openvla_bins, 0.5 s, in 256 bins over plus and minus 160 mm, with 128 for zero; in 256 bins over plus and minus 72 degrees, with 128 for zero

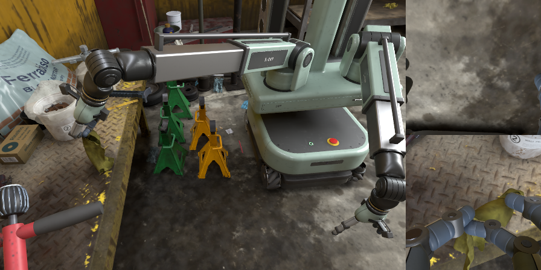R -340 -8 674, -53 55 65, 26 -63 73, 9, tips 0 -7 144, 12 40 147, -12 -3 136. L 533 328 834, 4 73 68, -100 8 -3, 126, tips 0 75 145, 12 -74 147, -12 -74 147. Camera 1024, -4 -73 -68

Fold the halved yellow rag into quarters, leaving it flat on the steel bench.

150 114 113 124 142 147 0 128 128 128 128 128 128 128 128 128 128 128 128 128 128 128 255 128 128 128 128 128 128 128 128 128
